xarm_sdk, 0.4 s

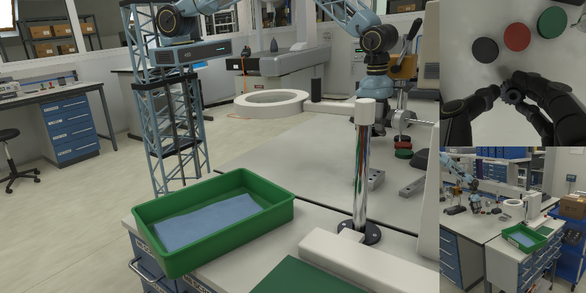R 907 82 51, 1 0 -100, -9 -100 0, 43, tips 0 -33 175, 30 8 177, 0 33 178, -30 16 177. Camera 1261 -944 407, -69 64 -35, 71 70 -11
arm.set_servo_cartesian([907.0, 81.6, 50.8, -179.9, -0.6, -5.3])
arm.set_gripper_position(243)
arm.move_thumb(0.0, -33.4, 175.2)
arm.move_index(30.3, 7.6, 176.5)
arm.move_middle(0.0, 33.4, 178.1)
arm.move_ring(-30.3, 16.2, 177.4)

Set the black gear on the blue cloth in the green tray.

arm.set_servo_cartesian([873.7, 30.4, 105.9, -179.9, -0.3, -6.3])
arm.set_gripper_position(162)
arm.move_thumb(0.0, -11.8, 168.1)
arm.move_index(30.3, -0.1, 172.6)
arm.move_middle(0.0, 17.3, 174.0)
arm.move_ring(-30.3, 3.7, 172.7)
